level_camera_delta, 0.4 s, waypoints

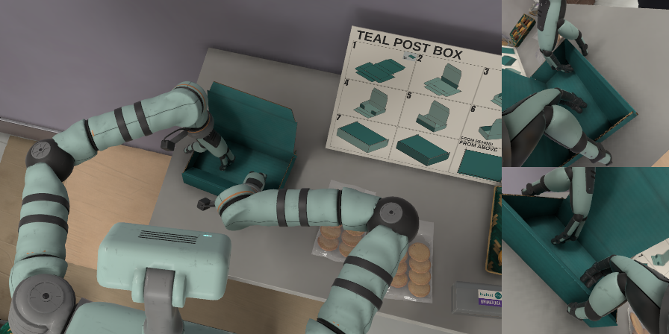R -4 1390 589, 0 100 0, 37 0 93, 37, tips 13 15 104, 18 64 105, 4 64 105. L -107 1386 683, -32 94 10, -90 -33 28, 74, tips 12 5 105, 18 -82 105, 4 -82 105. Base. Camera 1413, 0 90 43, 100 0 0

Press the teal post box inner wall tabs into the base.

R502501495500501500495t500505500i500501500m499500500 L498506501500500501502t500499500i499499501m499497501 B500500500
